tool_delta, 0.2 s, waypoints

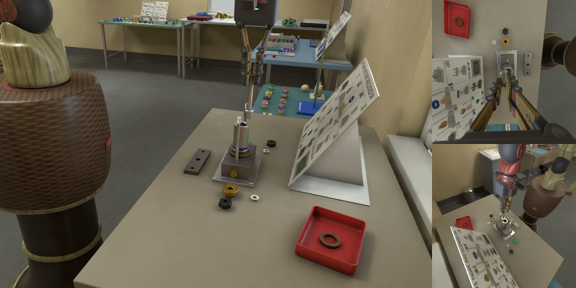R 91 199 767, 0 100 0, -97 0 26, 10. Base. Camera 1263, 1 44 90, 100 -3 0

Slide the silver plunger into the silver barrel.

R495515507500500500490 B501499500
